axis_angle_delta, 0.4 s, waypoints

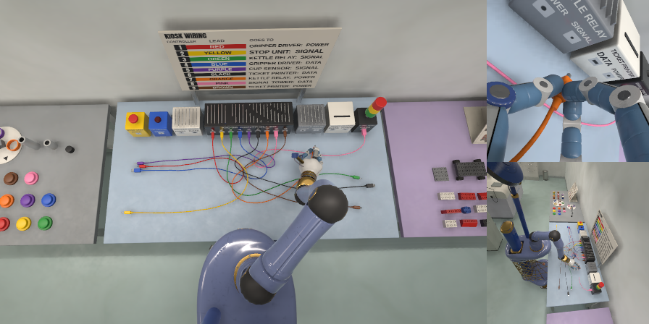R 542 -263 91, 81 -32 -49, -10 -90 43, 2, tips 0 -13 145, 3 1 140, -7 9 144. Base. Camera 189 39 1264, 26 0 -97, -3 -100 0

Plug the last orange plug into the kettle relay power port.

position: 5.0 2.9 -2.8; rotation: -0.02 -0.14 0.99 18.8; gripper: 0.0; thumb: 0.0 1.6 -0.9; index: -1.0 -0.5 -0.8; middle: 1.7 -1.5 -1.4
base: 0.0 0.0 0.0
